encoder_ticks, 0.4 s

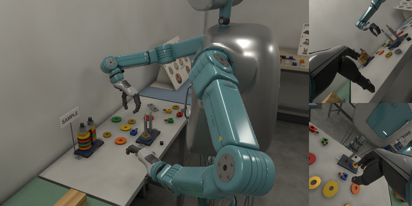R joints 73 9 -74 60 99 -105 -112, 436 -57 136, 0 0 -100, -97 26 0, 40, tips 15 19 125, 21 74 126, 4 74 125. L joints -53 60 -6 125 53 24 -22, 274 250 82, 55 -33 -77, -66 40 -64, 96, tips 15 12 123, 21 -106 124, 4 -106 125. Torso joints 352. Base. Camera -36 970 710, 30 -85 -44, -94 -33 0
2881,2152,1208,2735,3176,851,772,40,15,19,125,21,74,126,4,74,125,1450,2731,1977,3472,2647,2322,1803,96,15,12,123,21,-106,124,4,-106,125,352,0,0,2048

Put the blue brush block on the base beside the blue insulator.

2852,2098,1124,2625,3144,895,623,40,15,19,125,21,74,126,4,74,125,1449,2732,1978,3473,2648,2322,1802,96,15,12,123,21,-106,124,4,-106,125,352,0,0,2048
